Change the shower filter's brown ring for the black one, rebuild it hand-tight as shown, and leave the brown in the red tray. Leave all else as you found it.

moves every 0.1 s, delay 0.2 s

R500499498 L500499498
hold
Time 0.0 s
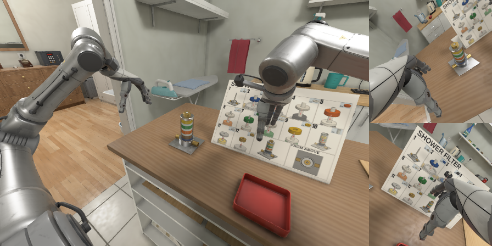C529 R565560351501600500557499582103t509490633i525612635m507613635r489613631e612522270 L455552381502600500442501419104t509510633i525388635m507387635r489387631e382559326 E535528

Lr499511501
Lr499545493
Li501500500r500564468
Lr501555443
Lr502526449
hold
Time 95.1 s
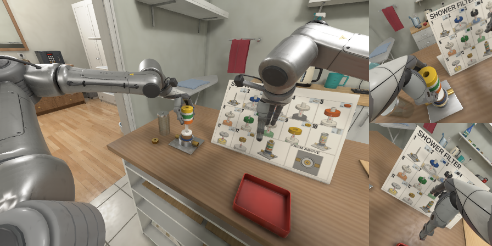C529 R565560351501600500557499582103t509490633i525612635m507613635r489613631e612522270 L504568386525596484442502418039t514478634i525423636m506423636r489453560e397519331 E535528

L500489498t501479495
L500492498t501479496
L499495499t501479496
Lt501479496
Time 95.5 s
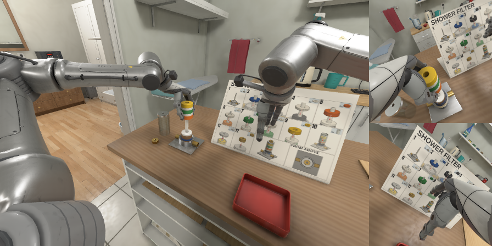C529 R565560351501600500557499582103t509490633i525612635m507613635r489613631e612522270 L504563386525596484442502418039t514479634i525423636m506423636r489453560e398518331 E535528

Lt501479495
Lt501479495
Lt501479495
Rr500499500 Lt501479496
Rr499479500 Lt501479496
Ri501500500r499445485 Lt500479496
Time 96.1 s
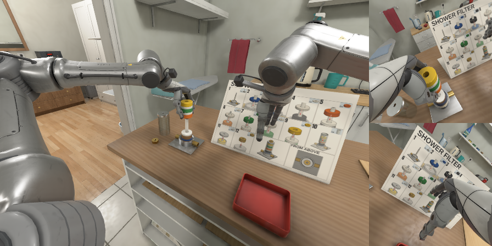C529 R565560351501600500557499582103t509490633i525612635m507613635r489613631e612522270 L503562386524596484442501418039t514479634i525423636m506423635r489453560e398518330 E535528

Rr500436458 Lt500479495
Rr501455444 Lt500479495
Rr502483456 Lt500479495
Lt500479495
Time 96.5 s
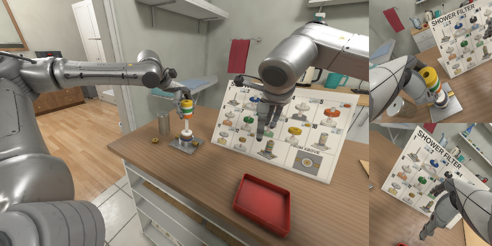C529 R565560351501600500557499582103t509490633i526612635m507613635r488550604e612522270 L503563386524596484442501418039t514479634i525423636m506423635r489453560e398518330 E535528

Lt500479495
Rt501504501i500498501m500498500r500501498 L501498498t500479495
Rt501507501i500494501m500495500r500501499 L501494498t500479495
Rt502510500i500491500m500492500 L500490498t500479496
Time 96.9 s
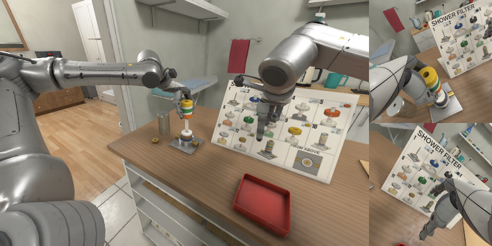C529 R565560351501600500557499582103t509490633i526612635m507613635r489543572e612522270 L503563386524596484442501418039t514479634i525423636m506423635r489453560e398518330 E535528

Rt502510500i500492499m500490500 L500484498t500479496
R499499499t502510500m500489500 L500480499t500479495
R495497501501499501500t501504500i500495499m500495500 L499477500t500479495
R489495504502497502500t501504500i500495500m500495500 L495479502t500479495
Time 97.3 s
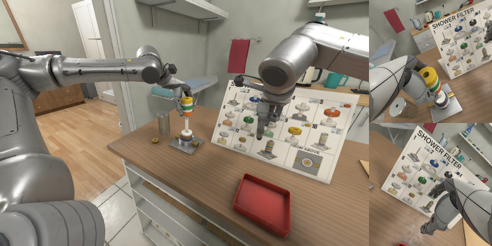C529 R565560351501600500557499582084t511502634i526601636m506603635r489544571e612522270 L503558386525596484442501418040t514479634i525423636m506423635r489453560e398517330 E535528

R482493508502495504500t500505500 L488486504t500479495
R476493512503494505500t501524499i499488501m500488499r500500498 L482494507t500479495
R470492515504493506500t500501500i500498500m500498500r500499500 L480498510t500479495
R467492517504492507500t499495500r500500501 L480498511t500479495
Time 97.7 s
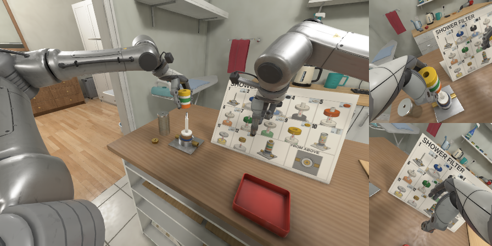C529 R560558354497600502553500585071t512508634i526596635m506596635r489544571e610522272 L500552388525596484442502418039t514479634i525423636m506423635r489453560e397516330 E535528

R467491517504492507500r500500501 L480498510t499479495
R469490517504492507500 L479499509t499479495
R469489518505492507500 L479498510t499479495
R468490518505492507500 L479497511t499479495
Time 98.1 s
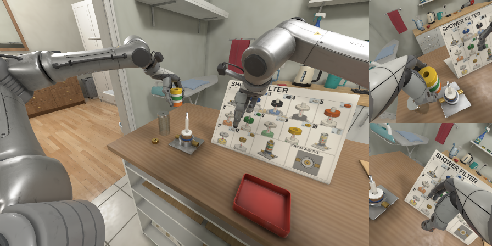C529 R548556360489599505545500589069t512509634i525594635m506595635r489543572e604523276 L493552392525596484442501418039t514479634i525423636m506423635r489453560e395519328 E535528

R467493518504493507500 L479498511t499479495
R467496518503495506500 L478499510t499479495
R466498518502496505500 L479499510t499479495
R465498518502497504500 L480499510t499479495
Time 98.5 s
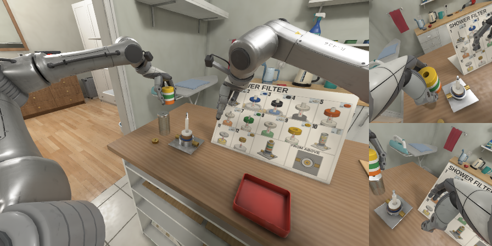C529 R534552369479597509534499594071t511507634i526594635m506595635r489544571e596525282 L484552397525596484442502418039t514479634i525423636m506423635r489453560e392521326 E535528

R466498518502497504500e466508515 L482498509t499479495
R467499519502497504500 L484498507t499479495
R467499518502497504500 L488497506t499479495
R468500516503498503500 L491497504t499479495
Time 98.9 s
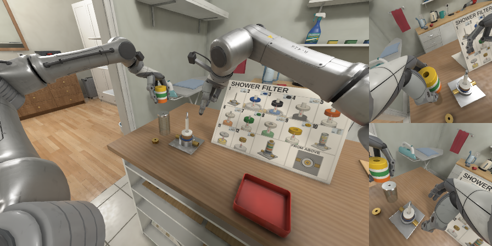C529 R520552377473596509529500596071t511507634i526594635m506595635r489544571e584526287 L476552402525596484442501418039t514479634i525423636m506423635r489453560e391522325 E535528

R476512512503498502500 L495498501t499479495
R486526507502499502500 Lt499479495
R495536503 Lt499479495
R499538500 Lt499479495m501510497
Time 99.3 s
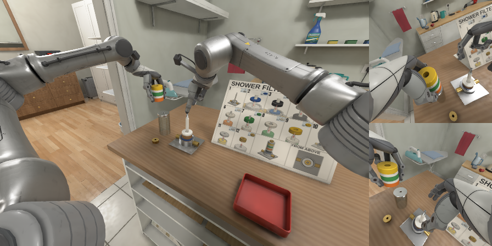C529 R507555385469595510525499597071t511507634i526594635m506595635r489544571e572528291 L472551404525596484442502418039t514479634i525423636m506423635r489453560e390522324 E535528

R500536498 Lt499479495
R499532497 Lt498479495
R499525497 Lt498479495i499511498
R500518498 Lt498479495
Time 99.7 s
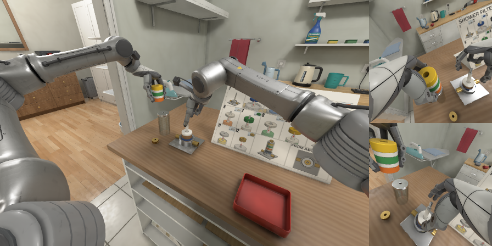C529 R506570385468594510526498597071t511507634i526594635m506595635r489544571e573536292 L472551404524596484442501418039t514479634i526423636m508423635r489453560e390522324 E535528

R501509498 Lt499479495
Lt499479495
Lt499479495
Lt499479495
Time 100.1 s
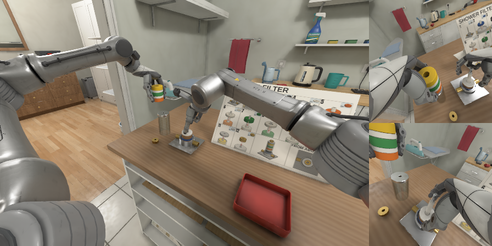C529 R506577385468594510526498597071t511507634i526594635m506595635r489544571e575541293 L472551404524596484442501418039t514479634i526423636m508423635r489453560e390522324 E535528

Lt499479495
Lt499479495
R500498498 Lt499479495
R500497497 Lt499479495
Lt499479495
Lt499479495
R501499498 Lt499479495
Lt499479495
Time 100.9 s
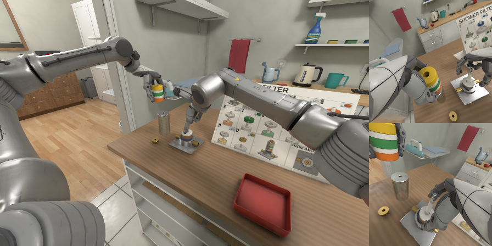C529 R506576385468594510526498597071t511507634i526594635m506595635r489544571e575541293 L472551404524596484442501418039t514479634i526423636m508423635r489453560e390522324 E535528

R501500498 Lt499479495
R501502498 Lt499479495
R501505498 Lt499479495
R501508498 Lt499479495
R501511498 Lt499479495
R501513498 Lt499479495
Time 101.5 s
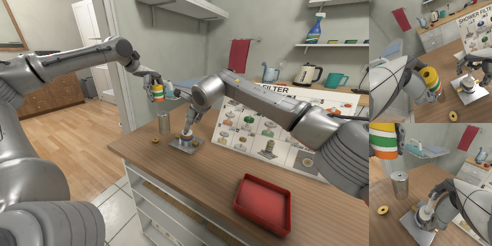C529 R506577385468594510526498597071t511507634i526594635m506595635r489544571e576541293 L472551404524596484442501418039t514479634i526423636m508423635r489453560e390522324 E535528

R501513498 Lt500479495
R501513498e498512502 Lt500479495
R501511498 Lt500479495
R500508498 Lt500479495
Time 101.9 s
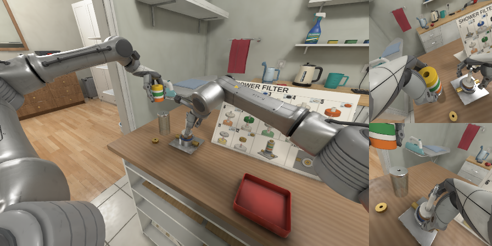C529 R506582385468594510525498597071t511507634i526594635m506595635r489544571e577544293 L472551404524596484442501418039t514479634i526423636m508423635r489453560e390522324 E535528

R500504498 Lt500479495
Lt500479495m499510497
Lt500479495
Lt500479495
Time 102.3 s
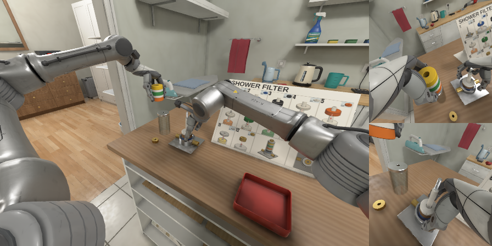C529 R506586385468594510526498597071t511507634i526594635m506595635r489544571e577546293 L472551404524596484442501418039t514479634i526423636m508423635r489453560e390522324 E535528

Lt500479495
R500499499t500502500i500496500m500497500 Lt500479495
Rt501504500i500495500m500495500 Lt500479495
R499499500i500495500 Lt500479495
Rt501504500i500495500m500495500 Lt500479495i498511497
Rt501504500i500495500m500495500 Lt500479495
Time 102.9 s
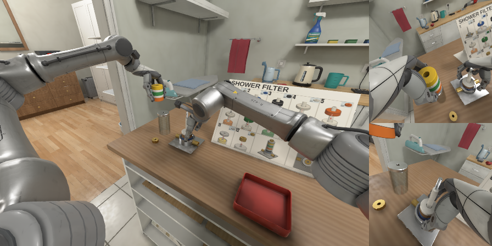C529 R506587385468594510526498597067t512509634i526591635m506592635r489544571e577546293 L472551404524596484442501418039t514479634i526423636m507423635r489453560e390522324 E535528

Rt501504500i500495500m500495500 Lt500479495
Rt501504500i500495500m500495500 Lt500479496
Rt501504500i500495500m500495500 Lt500479496
Rt501504500i500495500m500495500 Lt500479495
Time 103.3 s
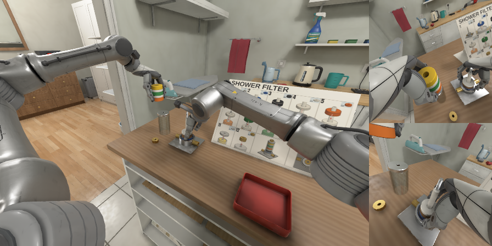C529 R506587385468594510526498597056t513514634i526585635m506586635r489544571e576547293 L472551404524596484442501418039t514479634i526423635m507423635r489453560e390522324 E535528

Rt501504500i500495500m500495500 Lt500478495
Rt501504500i500495500m500495500 Lt500478495
Rt501504500i500495500m500495500 Lt500478495
Rt500499500i500501500m500498500 Lt500479495
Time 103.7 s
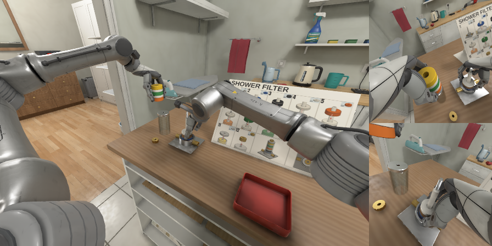C529 R506587385468594510526498597045t513518634i526579635m506580635r489544571e576547293 L472551404524596484442501418039t514479634i526423635m507423635r489453560e390522324 E535528

Rt500508499i500497499m500498499r500500499 Lt500479495
Rt501516498i499494499m500495498r500500497 Lt500478495
Rt502522496i499490498m500491497 Lt500479495
Rt501520496r500500497 Lt500479495
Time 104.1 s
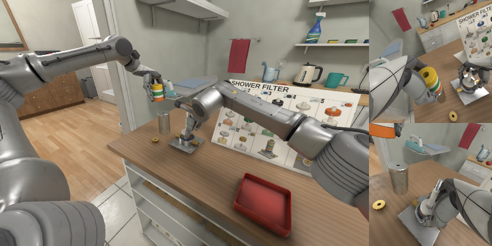C529 R506587385468594510526498597042t513519634i526578635m506578635r489544571e576546293 L472551404524596484442501418039t514479634i526423635m507423635r489453560e390522324 E535528

R501497498t502521496i499488498m500489497r500500497 Lt500479495
R501495498t501520496r500500497 Lt500479495
R500491498t501520496r500500497 Lt500479495
R500488498t501521496r500500497 Lt500479495
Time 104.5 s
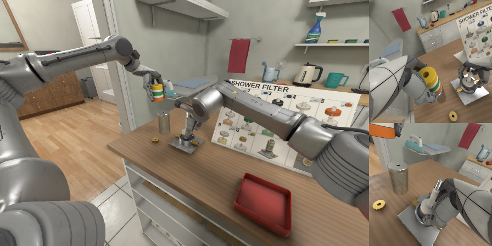C529 R506586385468594510526498597040t514521634i526577636m507578635r489544567e576546293 L472551404524596484442501418039t514479634i526423635m507423635r489453560e390522324 E535528

R500485498t502521496r500501497 Lt500479495
R501483498t502521495r500501497 Lt500479495
R501482498t502521495 Lt500479495
R500481498t502521495r500501498 Lt500479495
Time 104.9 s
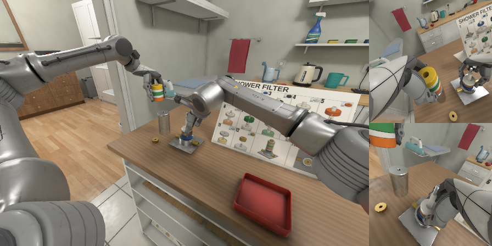C529 R506583385468594510525498597040t514520634i526577636m507577635r489544564e576544293 L472551404524596484442501418039t514479634i526423635m507423635r489453560e390522324 E535528

R500481498t502521496 Lt500479495
R500481498t502521496r500501499 Lt500479495
R500482498t502521496r499501499 Lt500479495
R499482498t502521496 Lt500479495
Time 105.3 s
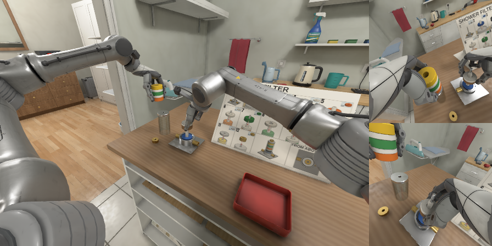C529 R506575385468594510525498597040t514521634i526577636m507577635r489545561e575540293 L472551404524596484442501418039t514479634i526423635m507423635r489453560e390522324 E535528

R499481498t502521496 Lt500479495
R500482498t502521496 Lt500479495
R500482498t502521496 Lt500479495
R500484498t502521496 Lt500479495
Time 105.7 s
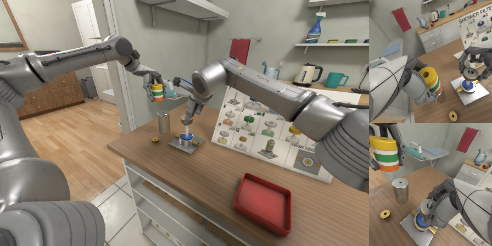C529 R506569385468594510526498597040t514521634i526577636m507577635r488546560e574536292 L472551404524596484442501418039t514479634i526423635m507423635r489453560e390522324 E535528

R500486497t502521495i498489497 Lt500479496
R501489498t502521495 Lt500479496
R501492498t502521495 Lt500479495
Rt502521496 Lt500478495i499510498
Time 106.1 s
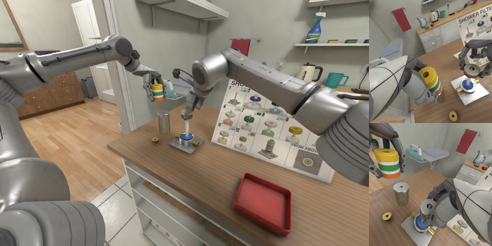C529 R506563385468594510525498597040t514520634i526577636m507577635r488546560e573533292 L472551404524596484442501418039t514479634i526423635m507423635r489453560e390522324 E535528

R500498498t502521496 Lt500478495
Rt502521496 Lt500478495
Rt502522496 Lt500479495
R500497498t502522496 Lt500479495
R500494498t502522496 Lt500479495
R501489498t502522495 Lt500479496
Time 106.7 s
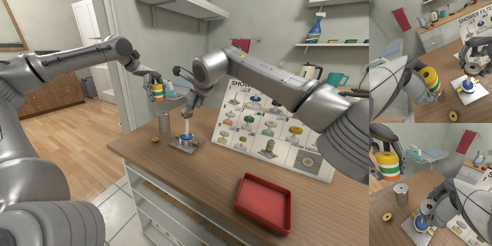C529 R506561385468594510526498597040t514520634i526576635m507577635r488546560e573532292 L472551404524596484442501418039t514479634i526423636m507423635r489453560e390522324 E535528

R501485498t502522495 Lt500479496
R501482498t502522495 Lt500479496
R501480497t502521496 Lt500478495
R503482493t502521496 Lt500478495
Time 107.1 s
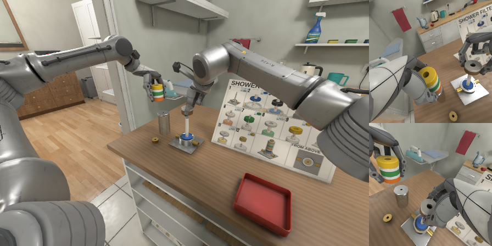C529 R506558385468594510525498597040t514520634i526576635m507577635r488546560e572530291 L472551404524596484442501418039t514479634i526423636m507423635r489453560e390522324 E535528

R508488488t502521496 Lt500479495
R513494482t502522495e520503497 Lt500479495
R519499475t502522495 Lt500479495
R522501470t502522495 Lt500479495
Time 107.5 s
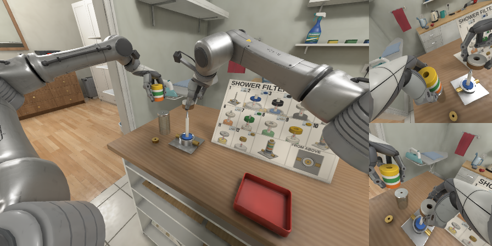C529 R507551383468594510526498597040t514520634i526576635m507577635r488546560e573526290 L472551404525596484442501418039t514479634i526423636m507423635r489453560e390522324 E535528

R523502467t502521496 Lt500479495
R523502467t502521496 Lt500479495
R523502468t502521496 Lt500479495
R523504468t502522495 Lt500479495
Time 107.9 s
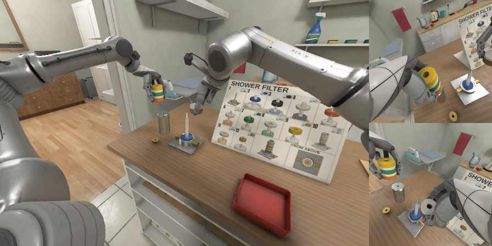C529 R515552372468594511526497597040t514520634i526576635m507577635r488546560e588528286 L472551404524596484442501418039t514479634i526423636m507423635r489453560e390522324 E535528

R522507468t502522495 Lt500479495
R522511468t502522495 Lt500479496
R523512467t502521496 Lt500479496
R524513467t502521496e529514483 Lt500479495
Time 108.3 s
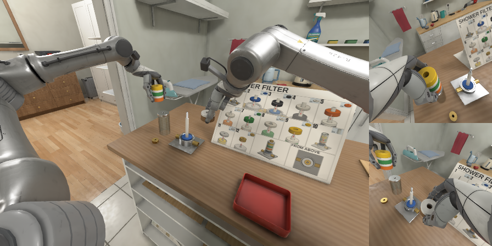C529 R525554360468594511526497597040t514520634i526576635m507577635r488546560e602529280 L472551404525596484442501418039t514479634i526423636m507423635r489453560e390522324 E535528

R523514468t501518496i498490498m500489497 Lt500478495
R522515468t501518496 Lt500478495
R521513468t501518496 Lt500479495
R521513468t501518496i499490498 Lt500479495
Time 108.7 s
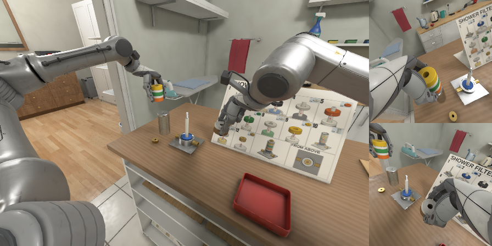C529 R534559347468594511526497597034t514524634i526574635m506575635r488546560e615534272 L472551404525596484442501418039t514479634i526423636m507423635r489453560e390522324 E535528

R522514469t501519496 Lt500479495
R522515470t500519496 Lt500479495
R522515470t500519496 Lt500479495
R522514469t500519496 Lt500479495
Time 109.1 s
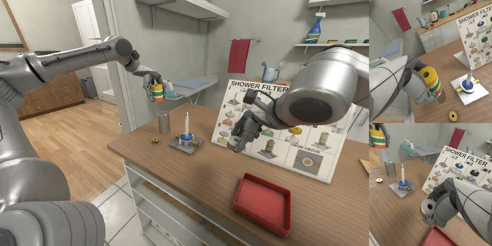C529 R543565335468594511526497597034t514524634i526574635m507575635r488546560e625538263 L472551404525596484442501418039t514479634i526423636m507423635r489453560e390522324 E535528

R522513469t500519495 Lt500479495
R522514469t500519495 Lt500479495
R522517470t500519495 Lt500479495
R518521475t500519496 Lt500479495
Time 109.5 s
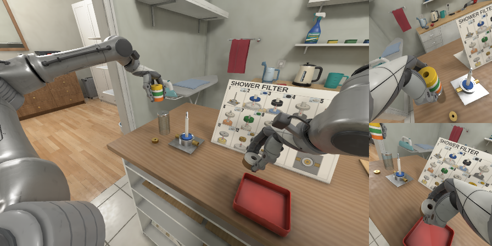C529 R551571323468594511526498597034t514524634i526573635m507575635r488546560e635542251 L472551404525596484442501418039t514479634i526423636m507423635r489453560e390522324 E535528

R510526486t500519496 Lt500479495
R503529495t500519496 Lt500479495
R499527499t500519495 Lt500479495
R499522499t500519495 Lt500479495
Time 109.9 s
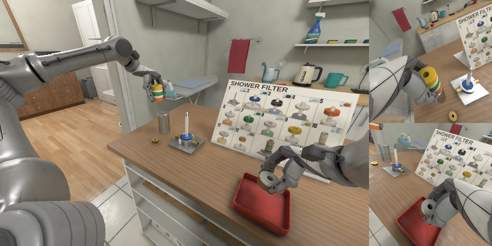C529 R558580314468594511526498597034t514524634i526573635m507575635r488546560e641548241 L472551404524596484442501418039t514479634i526423636m507423635r489453560e390522325 E535528

R500518498t500519495 Lt500479495
R501514497t499519495 Lt500479495
R501511498t499519496 Lt500479495
R501507499t499519496 Lt500479495
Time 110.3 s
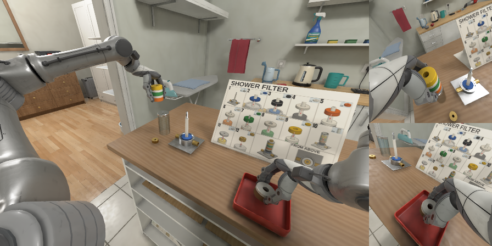C529 R558590314468594510526498597034t514524634i526573635m507575635r488546560e642554241 L472551404524596484442501418039t514479634i526423636m507423635r489453560e390522324 E535528

Rt499519496 Lt500479495
Rt499519495 Lt500479495
Rt499519495 Lt500479495
Rt499519495 Lt500479495
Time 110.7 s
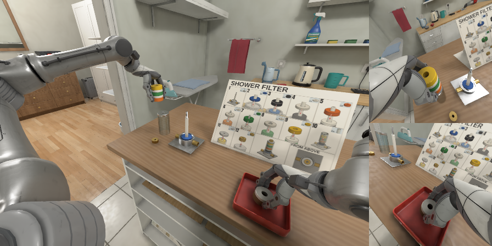C529 R558594314468594510526498597034t514524634i526573635m507575635r488546560e642556240 L471551404524596484442501418039t514479634i526423636m507423635r489453560e390522325 E535528

Rt499519495 Lt500479495
R501500499t499519496 Lt500479495
R501501498t499519496 Lt500479495
R500502498t499518496 Lt500479495
R500502498t499519495 Lt500479495m500510496
R500502499t498519495 Lt500479495
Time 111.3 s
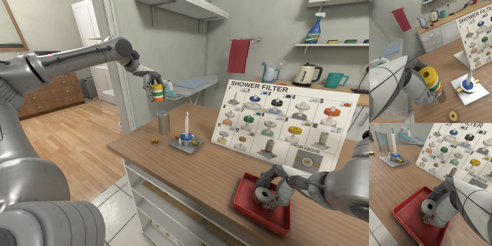C529 R559594314468594510526498597034t514524634i526573635m507575635r488546560e642556240 L472551404524596484442501418039t514479634i526423636m507423635r489453560e390522325 E535528

Rt498519495 Lt500479495
Rt498519496 Lt500479495
Rt498519496 Lt500479495
Rt498519496 Lt500479495
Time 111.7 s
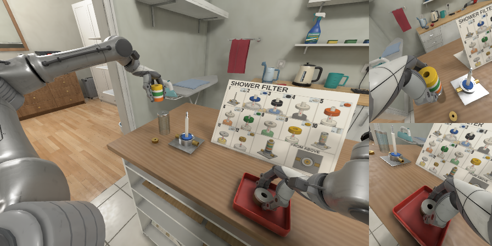C529 R559595314468594510526498597034t514524634i526573635m507575635r488546560e642557240 L472551404524596484442501418039t514479634i526423636m507423635r489453560e390522325 E535528

Rt498519495 Lt500479495
Rt498519495 Lt500479495
Rt498519495 Lt500479495
R500500499t498519496i499491498 Lt500479495
Rt498519496 Lt500478495
Rt498519496 Lt500478495
Rt498519495 Lt500479495
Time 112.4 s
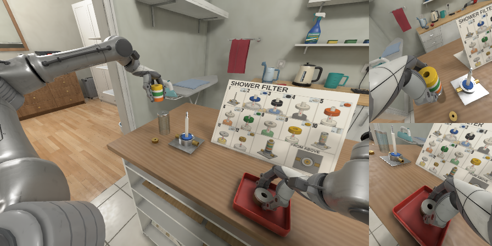C529 R559595314468594510526498597034t514524634i526573635m507575635r488546560e642557240 L472551404524596484442501418039t514479634i526423636m507423635r489453560e390522325 E535528

Rt498519495 Lt500479495
Rt498515496i499493498m500492497 Lt500479495
Rt499506499i499497499m500497499 Lt500478495
Rt500499500i500501500m500501500 Lt500478495
Lt500478495
Rt500499500i500501500m500501500 Lt500479495
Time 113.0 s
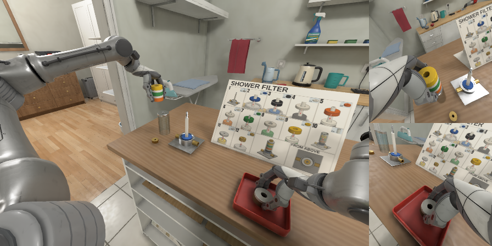C529 R559595314468594510526498597034t514523634i526573635m507575635r488546560e642557240 L472551404524596484442501418039t514479634i526423636m507423635r489453560e390522325 E535528

Ri500501500m500501500 Lt500479495
Rt500498500i500503500m500503500 Lt500478495m500510497
Rt499494500i500508500m500508500r500499503 Lt500478495
Rt499491500i499510500m500511500r501498506 Lt500478495
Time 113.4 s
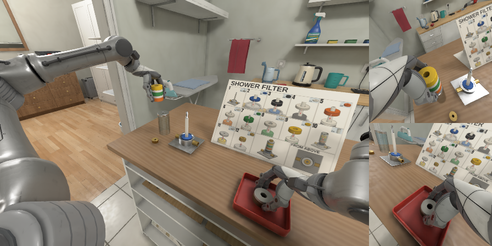C529 R559595314468594510526498597038t514522634i526576636m507576635r488546560e642557240 L472551404524596484442501418039t514479634i526423636m507423635r489453560e390522325 E535528

Rt498490500i499511500m500511500r501498508 Lt500479495
Rt499495500m500508500r501498507 Lt501479495
Rm500506500r500499505 Lt501478495
Rm500503500 Lt501478495
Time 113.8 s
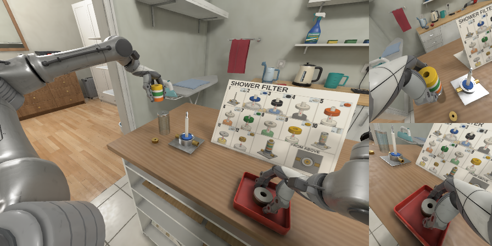C529 R559595314468594510526498597056t513513634i526586636m507586635r489544566e642557240 L472551404524596484442501418039t514479634i526423636m508423635r489453560e390522325 E535528

Rm500501500r500500502 Lt501478495
Rm500499500 Lt501479495
Lt501479495
Lt501478495
Rm500499500 Lt501478495
Lt501478495
Lt501479495
R500498499499500498500 Lt501479495
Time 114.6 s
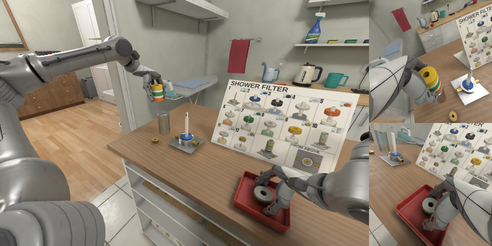C529 R559595314468594510526498597062t512512634i525589636m507590635r490543571e642557240 L472551404524596484442501418039t514479634i526423636m508423635r489453560e390522325 E535528

R500496500499500496500 Lt501478495
R500495500498500493500 Lt501478495
R500494500498500490500 Lt501478495
R499494501498500487500 Lt501478495
R499495501498500486500 Lt501478495
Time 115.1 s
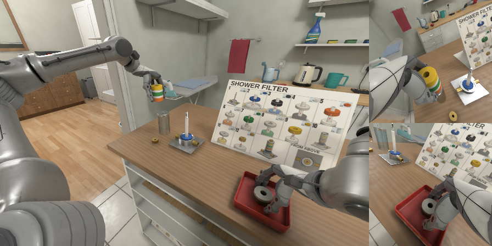C529 R559594314473596509526499597061t512512634i525589636m507590635r490543571e641554243 L471551404524596484442501418039t514479634i526423636m508423635r489453560e390522325 E535528

R499497501497500487500 Lt501478495
R500497501498500488500 Lt501478495
R499497500498500490500 Lt501478495
R499497500499500493500 Lt501478495
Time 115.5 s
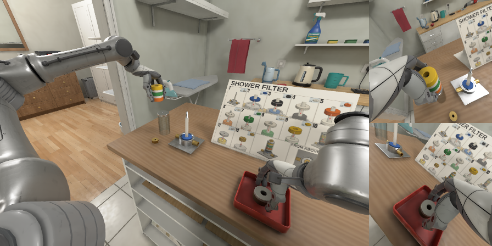C529 R559592315490599505525497597061t512512634i525589636m507590635r490543571e636546251 L472551404524596484442501418039t514479634i526423636m508423635r489453560e390522325 E535528

R499498499499500496500 Lt501478495
Lt501478495
Lt501478495
Lt502478495
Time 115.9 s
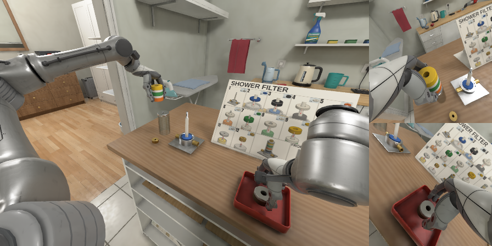C529 R560592315501600503525497597061t512512634i525589636m507590635r490543571e632542255 L472551404524596484442501418039t514479634i526423636m508423635r489453560e390522324 E535528

Rt500502500i500499500m500498500 Lt502478495
Rt501505500i500495500m500495500 Lt502478495
R498499498m500495500 Lt502478495
Rt501505500i500495500m500495500 Lt502478495
Rt501504500i500495500m500495500 Lt502478495
